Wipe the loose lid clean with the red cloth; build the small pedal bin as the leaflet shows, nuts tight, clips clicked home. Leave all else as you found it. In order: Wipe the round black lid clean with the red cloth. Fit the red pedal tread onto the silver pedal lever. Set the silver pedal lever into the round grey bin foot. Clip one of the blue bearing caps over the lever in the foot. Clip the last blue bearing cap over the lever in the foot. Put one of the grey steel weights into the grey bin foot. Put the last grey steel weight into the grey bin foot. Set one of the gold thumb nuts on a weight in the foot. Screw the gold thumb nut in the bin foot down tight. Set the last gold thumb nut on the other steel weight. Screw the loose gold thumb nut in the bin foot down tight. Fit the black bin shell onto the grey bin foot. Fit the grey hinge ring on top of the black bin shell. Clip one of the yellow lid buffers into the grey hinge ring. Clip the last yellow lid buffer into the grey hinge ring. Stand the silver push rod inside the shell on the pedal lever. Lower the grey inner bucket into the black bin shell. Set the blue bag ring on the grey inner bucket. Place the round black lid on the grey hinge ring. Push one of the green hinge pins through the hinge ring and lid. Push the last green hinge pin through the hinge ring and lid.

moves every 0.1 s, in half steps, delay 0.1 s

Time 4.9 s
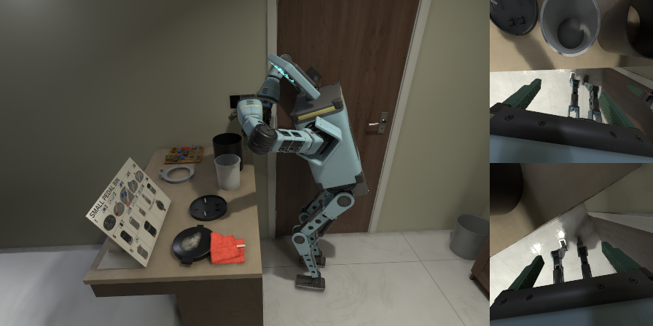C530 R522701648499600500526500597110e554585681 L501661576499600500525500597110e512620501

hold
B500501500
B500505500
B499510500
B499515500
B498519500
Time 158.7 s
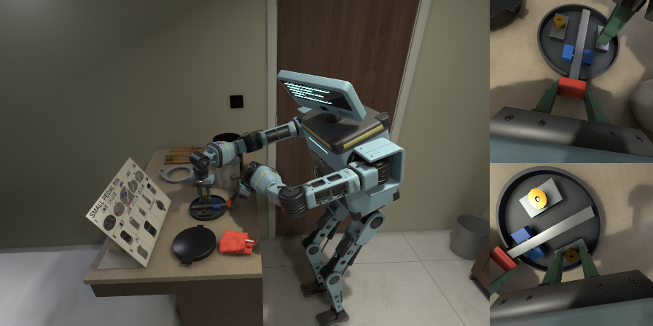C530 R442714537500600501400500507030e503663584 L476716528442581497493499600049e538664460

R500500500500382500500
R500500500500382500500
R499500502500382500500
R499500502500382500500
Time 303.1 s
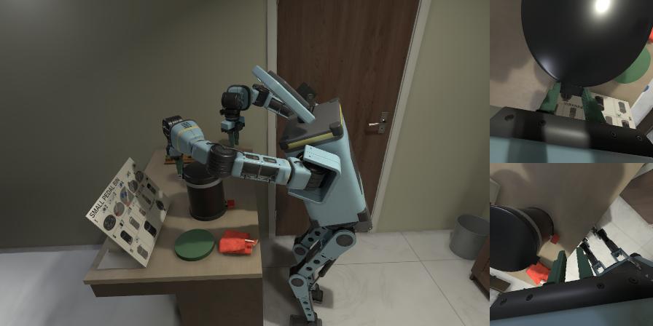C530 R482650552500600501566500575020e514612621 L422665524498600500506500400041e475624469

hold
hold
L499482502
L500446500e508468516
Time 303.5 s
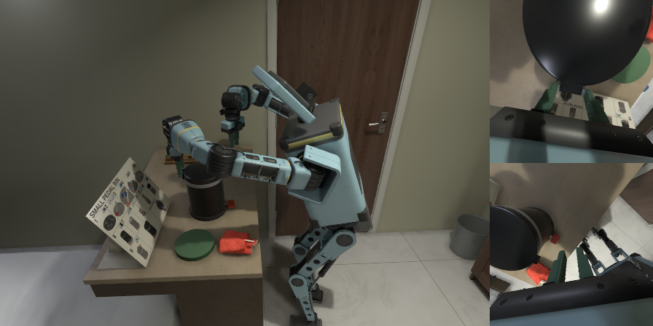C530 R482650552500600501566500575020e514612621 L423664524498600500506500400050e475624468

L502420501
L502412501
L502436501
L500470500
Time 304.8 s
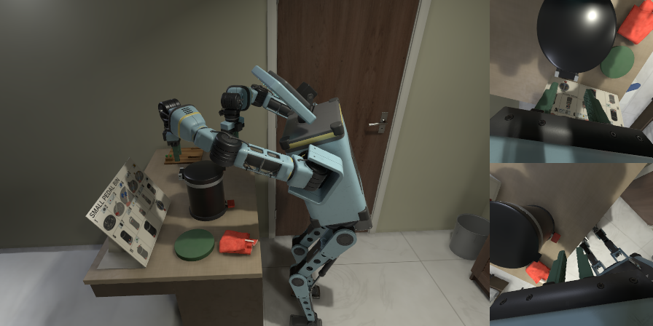C530 R482650550500600501563500577020e512612620 L423646520498600500509500400050e479615473

B500491549
B500489557
B499488565
B499487571
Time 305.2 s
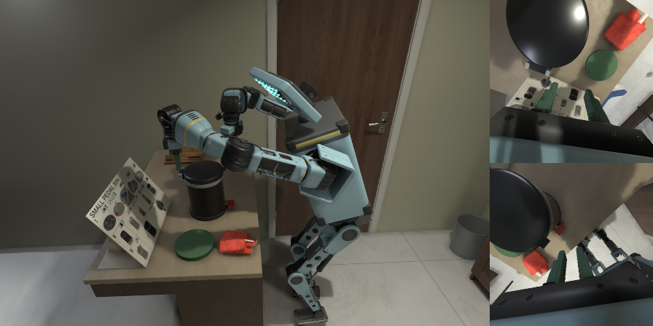C530 R481650538500600501551500586020e502612612 L428646499498600499524500403050e489615463

B500487575
B501486577
B500486577
B500486576
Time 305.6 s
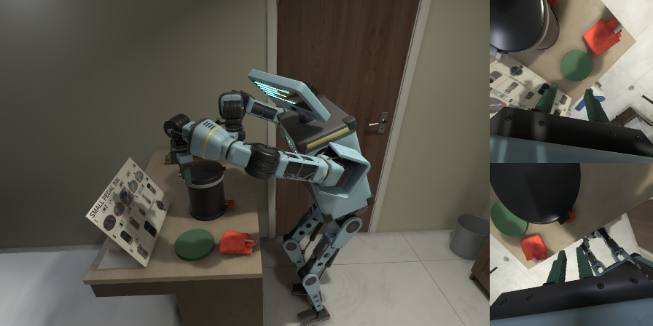C530 R485650521500600501530500596020e488612598 L442646470498600499546500411050e509615449

B500487573
B500488569
B500489562
B500490555
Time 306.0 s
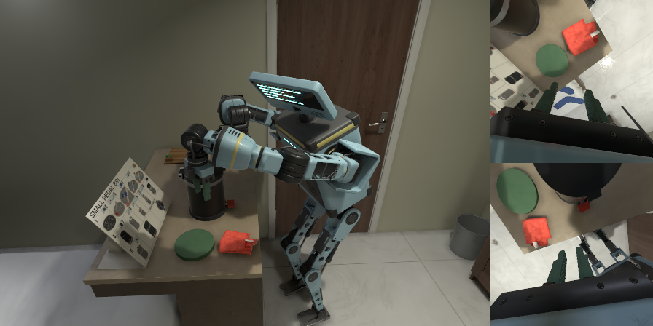C530 R491650505500600500508500600020e477612581 L460646447498600499564500423050e531615441

B500492546
R500500500 B500494535
B500496524
B500497513
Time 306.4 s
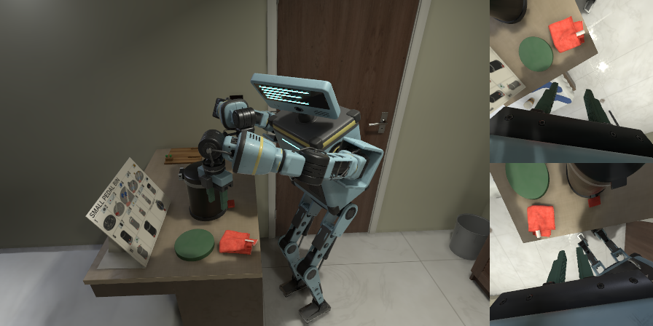C530 R496650497499600500495500600020e472612569 L473646435498600498573500432050e546615438

hold
hold
hold
hold
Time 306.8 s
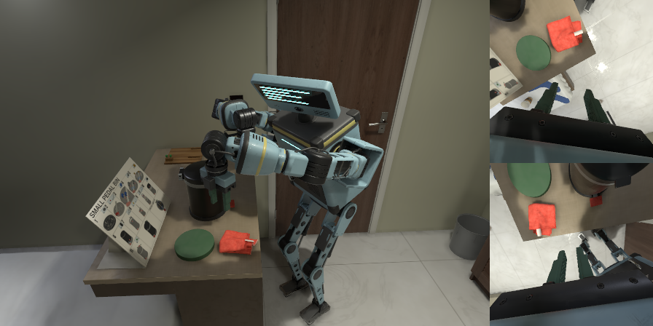C530 R497650496499600500494500600020e472612567 L474646434499600498574500433050e548615438

R480506527
R455510556500502503500
R433510583501504506500
R424508595502504507500
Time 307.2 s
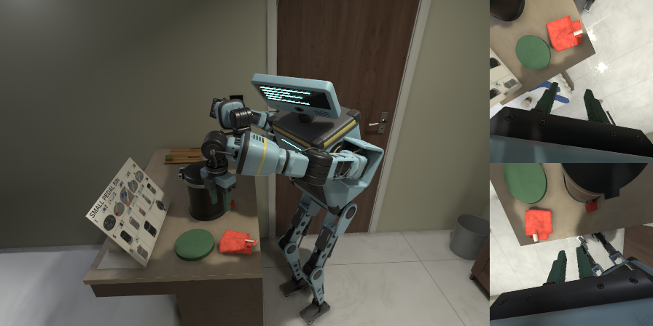C530 R491652504498600500495500600020e468613573 L474646434499600498574500433050e548615438

R422508601504506508500e474502608
R422506601503506510500e489486614
R422506601503506510500e495494611
R420508600503506510500e495514604
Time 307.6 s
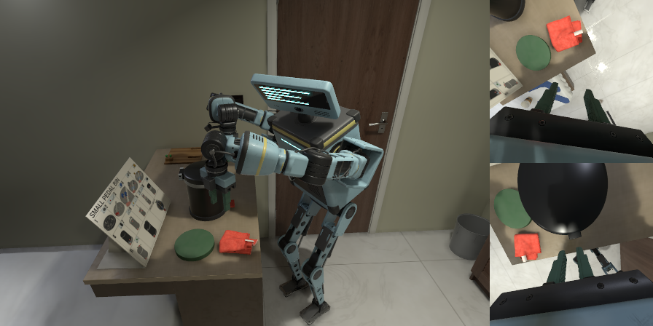C530 R473653526492600502499498600020e463613597 L474646434499600498574500433050e548615438

R419510599503506510500e498524596
R420516600503506510500e503532597
R420514600503506510500e511528593
R420516600503506510500e516530589
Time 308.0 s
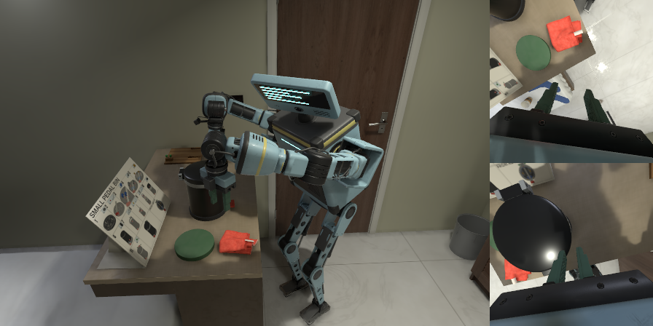C530 R456656548485599504504497600020e462618619 L474646434499600498574500433050e548615438

R420518597502506511500e519532582
R420518597502506511500e523532577
R419522599503506512500e525534571
R419524599503506512500e528532566
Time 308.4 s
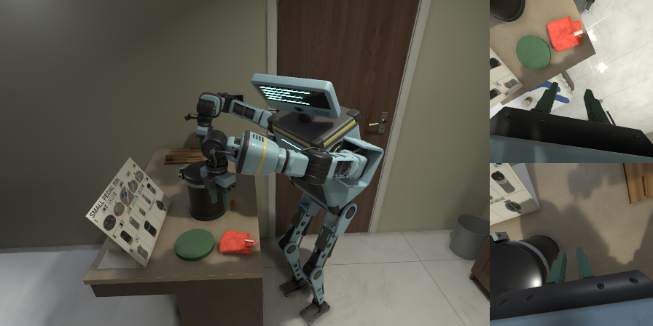C530 R438660570478597506509496600020e466625638 L474646434498600498574500433050e548615438

R420526597502506511500
R421524596502508511500
R421526596502508511500
R418528596502506511500
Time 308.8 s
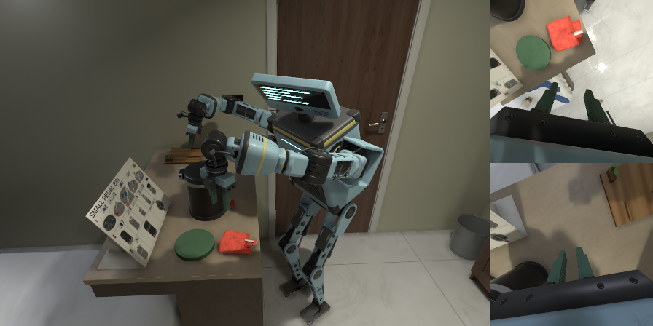C530 R420666591470595508514496599020e472633651 L474646434499600498574500433050e548615438

R418530596502506511500
R421532596499506512500
R422534594499506512500
R421534593502506511500
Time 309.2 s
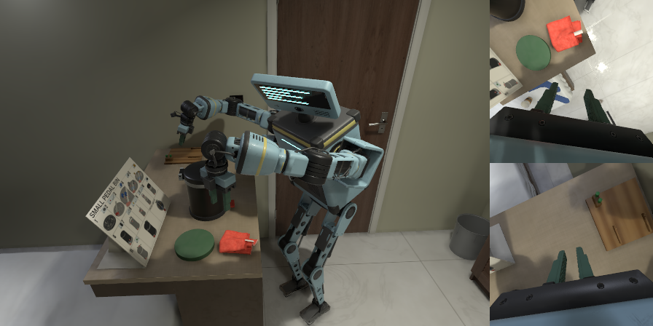C530 R403673613464593510519497598020e477638658 L474646434499600498574500433050e548615438

R419538592502504511500
R420542590500504510500
R423550590499506512500
R428556583499506512500
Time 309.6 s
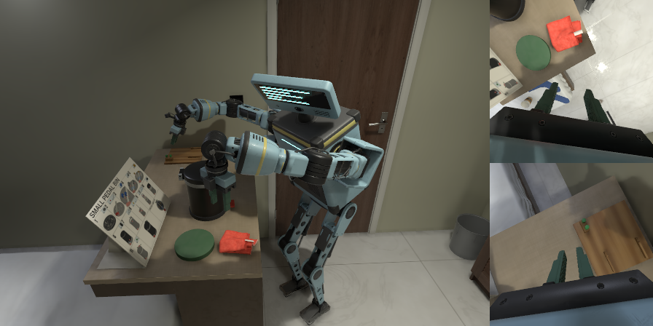C530 R386681633458590512523498597020e479642660 L474646434499600498574500433050e548615438

R436570572498504509500e483508482
R445580556498504509500
R466576532
R488566509
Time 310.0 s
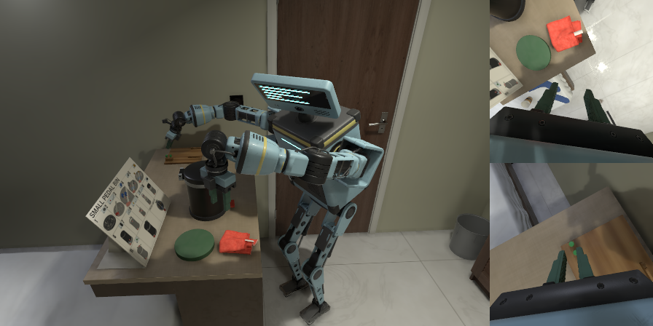C530 R373697649453587513526500596020e475644657 L474646434499600498574500433050e548615438

R498538496
hold
hold
hold
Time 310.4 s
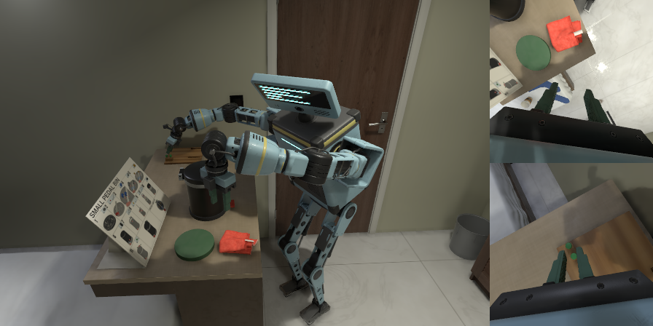C530 R373704649452587513526500597020e474647655 L474646434499600498574500433050e548615438

R498500499
hold
R500508500
R502520501
R500528503
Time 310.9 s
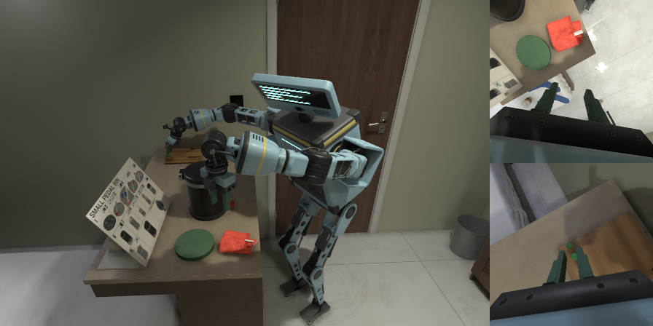C530 R372705649452587513526500597020e474647655 L474646434499600498574500433050e548615438

R500530503
R500522500
hold
hold
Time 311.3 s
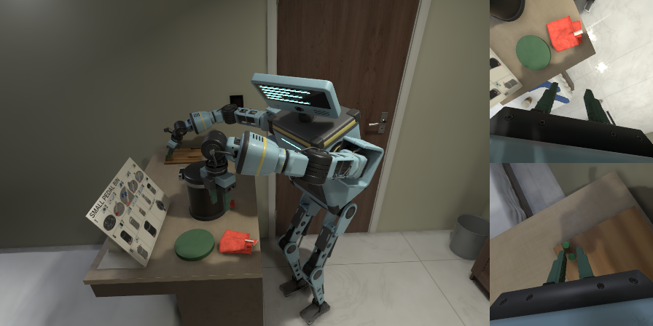C530 R373710649452587513526500596020e474649655 L474646434499600498574500433050e548615438

hold
R500500500
R500500500502500501480
hold
hold
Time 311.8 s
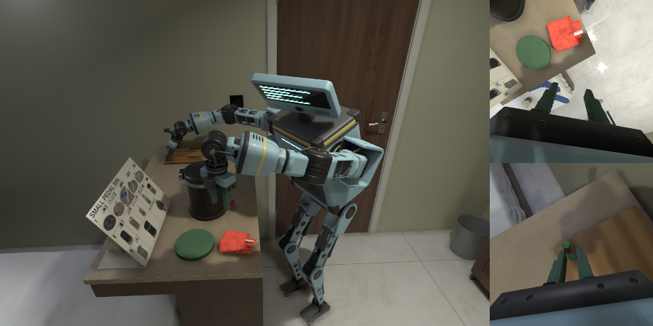C530 R373710649452587513526500596013e474649655 L474646434499600498574500433050e548615438

hold
R500496500
R500472500
R502444497497502498500
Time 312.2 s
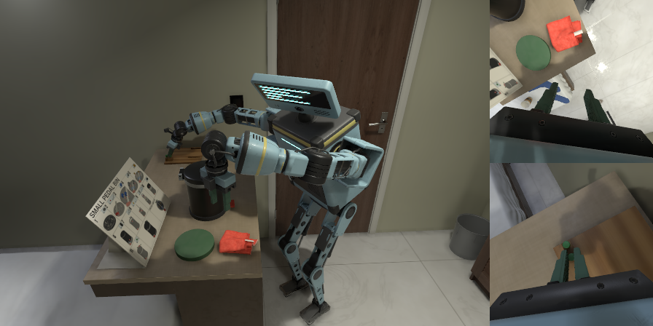C530 R373710649452586513526500597011e474649655 L474646434499600498574500433050e548615438

R509424484480514490500
R519418464464526481500
R532432434453538472500
R541452411448544466500
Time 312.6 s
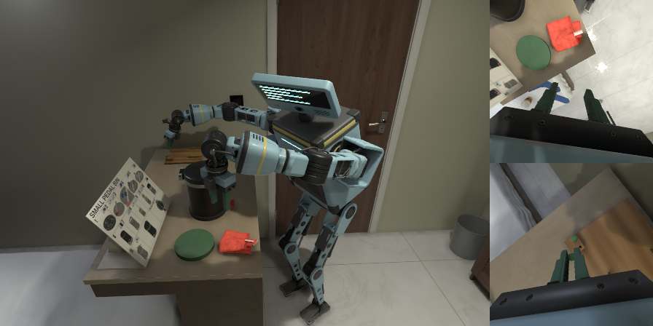C530 R376693644461592502540514591011e474645655 L474646434499600498574500433050e548615438

R547468400449546462500e478482473
R550478400452548457500
R550482403456548452500
R550484403457546450500
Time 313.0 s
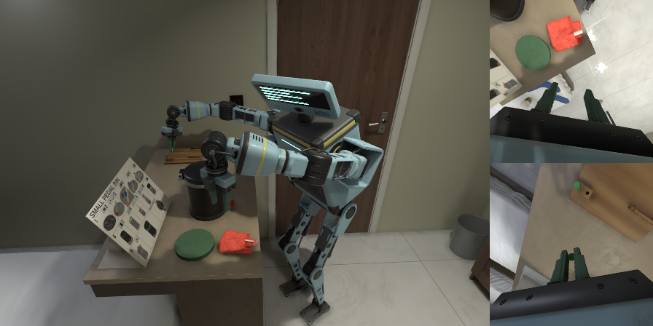C530 R386686622486596476574526562011e470641649 L474646434499600498574500433050e548615438

R549488404461546446500
R548484406464546441500
R549482407468542439500
R548480409472540437500
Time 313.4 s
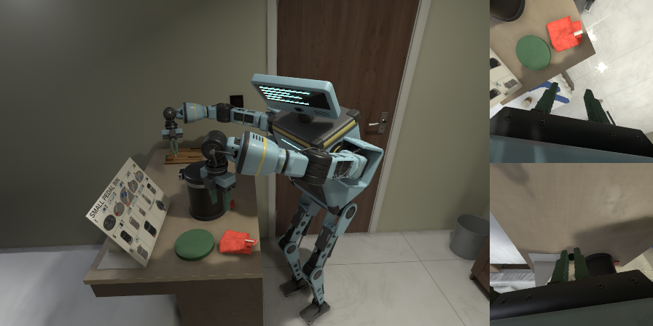C530 R397683601512586450596502527011e466642643 L474646434499600498574500433050e548615438

R549478412476538435500
R550476410479534432500e492512484
R550474410481530428500e492512484
R548470409482528427500e492516487
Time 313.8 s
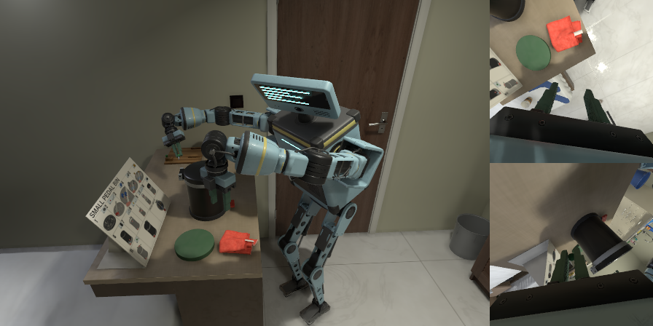C530 R408677582534563430590457505011e464645639 L474646434499600498574500433050e548615438

R548470406485524424500
R547466403487518423500
R543470392489512424500
R534474388491510431500
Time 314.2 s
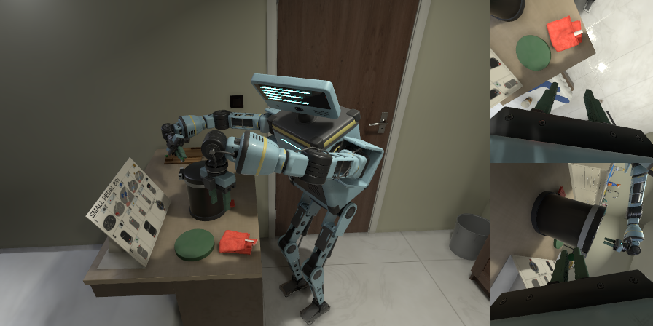C530 R418671561550531419552415499011e462650636 L474646434499600498574500433050e548615438

R520484403495506454500
R510494430497502480500
R502498464499500494500
R500500490
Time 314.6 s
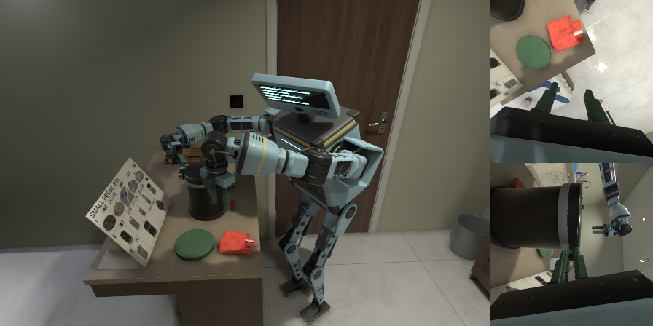C530 R422668542554513417526404501011e460654627 L474646434499600498574500433050e548615438

hold
hold
hold
hold
R501498496
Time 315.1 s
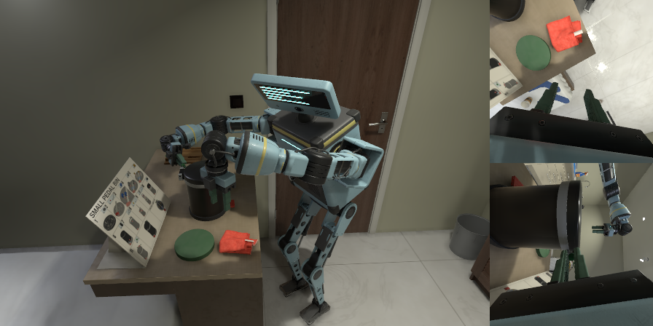C530 R422668542554513417526403501011e459654626 L474646434499600498574500433050e548615438

R500496493
R502498491
R500500490
R500500493
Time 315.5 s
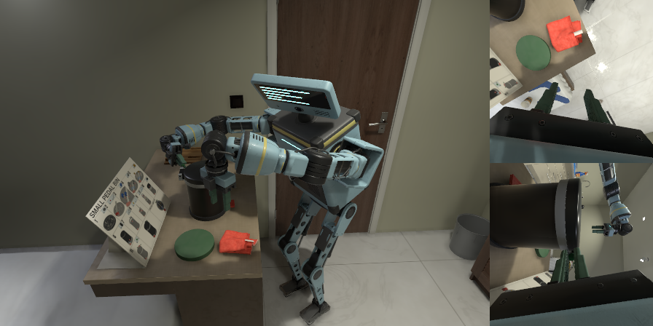C530 R422667540554514417526403501011e459654626 L474646434499600498574500433050e548615438

R499498494
hold
R500500497
R500504497
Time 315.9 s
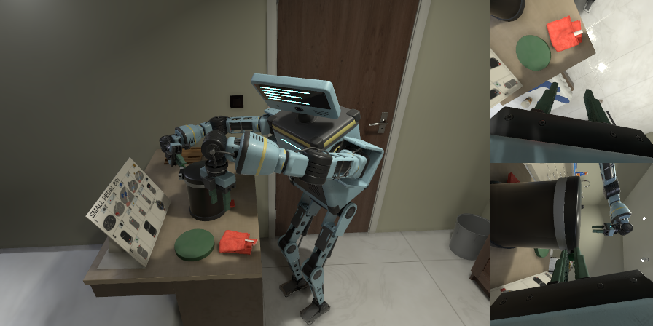C530 R422667539554514417526403501011e459654625 L474646434499600498574500433050e548615438

R501504496e500494500
R502502497
R502500497
R501500488
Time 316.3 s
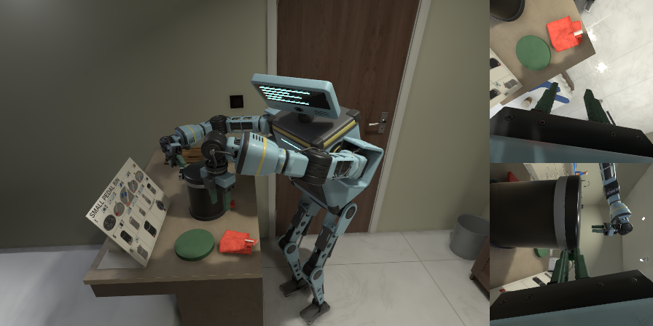C530 R422667539553513417526403501012e459653625 L474646434499600498574500433050e548615438

R500500480
R501500478
R500500480
R500500487
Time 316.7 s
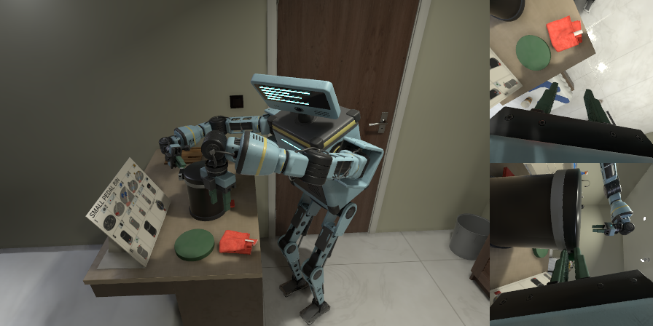C530 R423667535554513417526403501012e458654622 L474646434499600498574500433050e548615438

R501500496
hold
hold
R500500500500500500516
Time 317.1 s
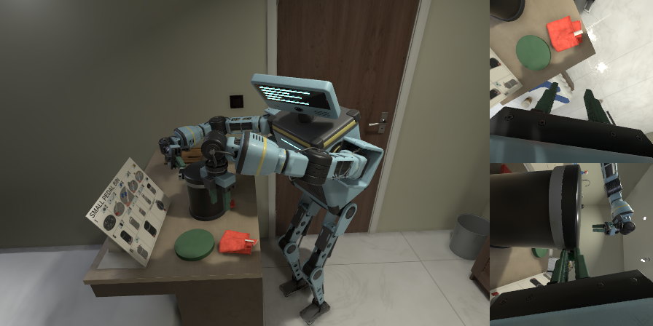C530 R423667534554513417526403501012e458654621 L474646434499600498574500433050e548615438

hold
hold
hold
R499500504
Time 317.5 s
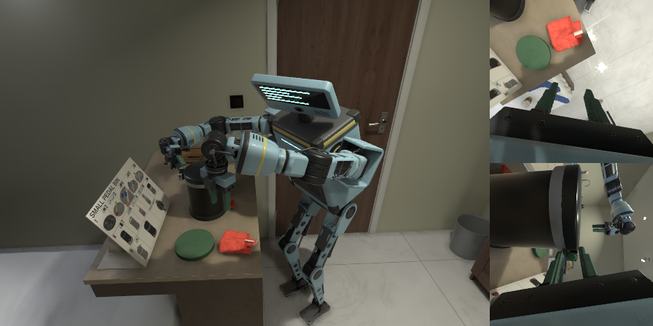C530 R423667534554514417526403501028e458654621 L474646434499600498574500433050e548615438

R498500523
R495502546502500501500
R493506572510502503500
R488510593521506506500
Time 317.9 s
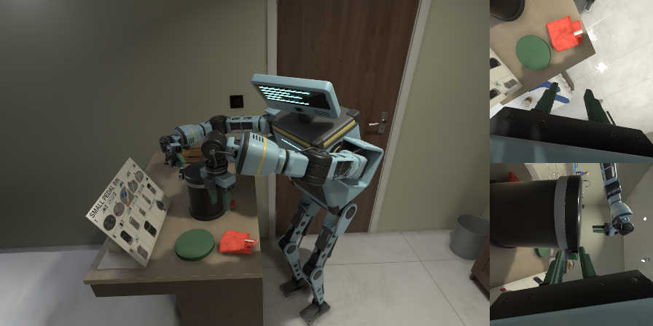C530 R422668541553515417527404500028e459654624 L474646434499600498574500433050e548615438

R477518608533510512500
R467526618544514515500
R459530622548518516500e521462548
R452532621550520517500e521462538
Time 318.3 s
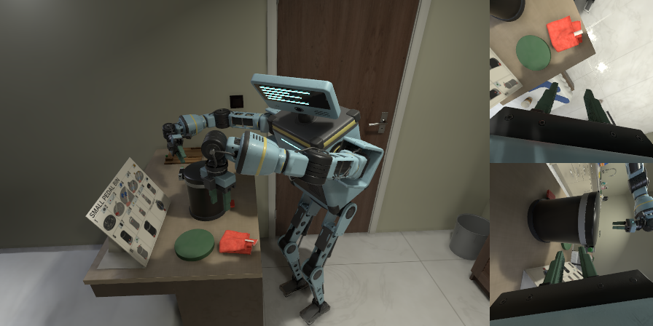C530 R416672565543542420534410472028e463648637 L474646434499600498574500433050e548615438

R446528619550524520500
R442528621550526523500
R437526621549528524500
R435522621548532526500
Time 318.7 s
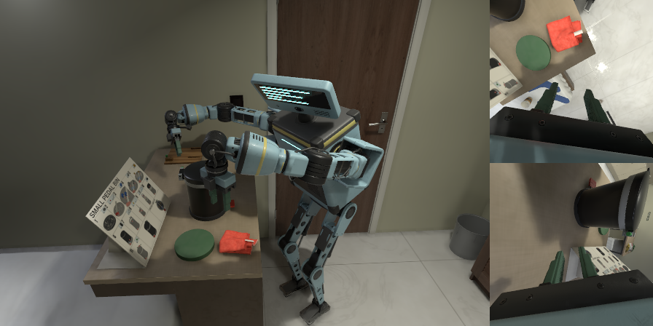C530 R404679591520574436537433435028e467642645 L474646434499600498574500433050e548615438

R430520620544534528500
R429518619541534528500
R425518617539534532500e509488514
R422520614536534532500
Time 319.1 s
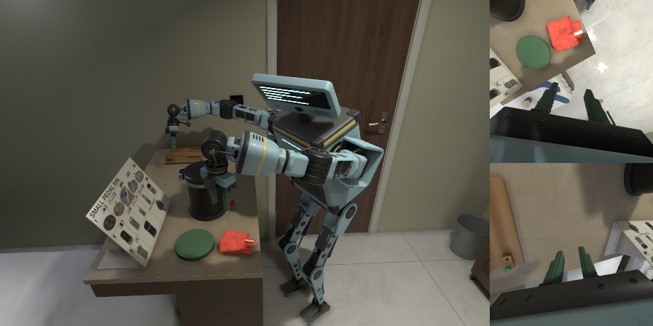C530 R389683618490592462527465410028e471639650 L474646434499600498574500433050e548615438

R422526611532532534500
R424536605529530534500
R431552589523528532500
R444568565518522529500
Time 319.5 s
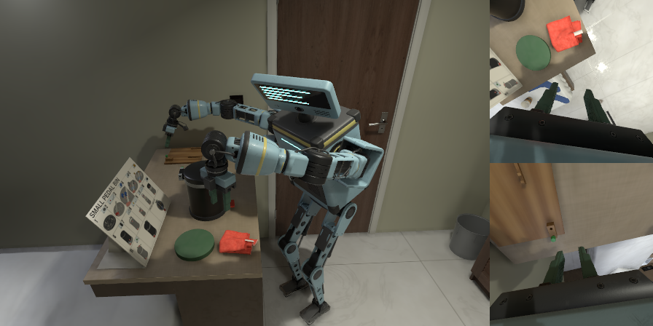C530 R373689642461592489509492401028e471640651 L474646434499600498574500433050e548615438

R465572536513514520500
R486566512507508510500
R497540498
R500514497
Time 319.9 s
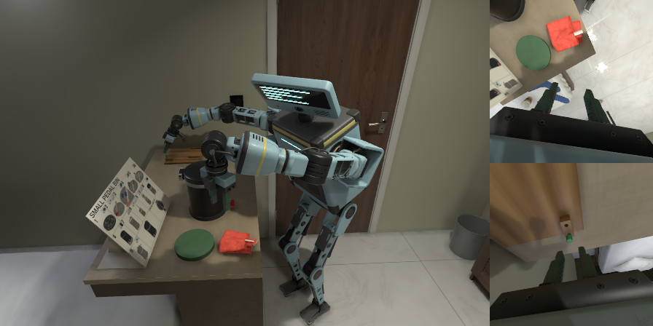C530 R367704649451587501499500400028e471645651 L474646434499600498574500433050e548615438

hold
hold
R498514499499498502494
R497526498497498500500
R498530499
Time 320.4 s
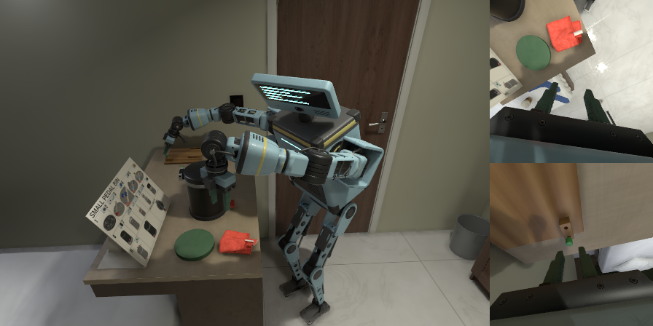C530 R367705649450586500500500400027e471646651 L474646434499600498574500433050e548615438

R498526499500500500500
R500516500
hold
hold
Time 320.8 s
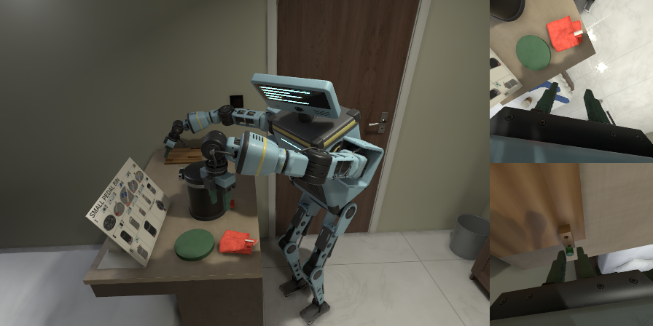C530 R366711648450587499500499400022e470648649 L474646434499600498574500433050e548615438

R502500501500500500478
hold
R500500500
hold
R500496500
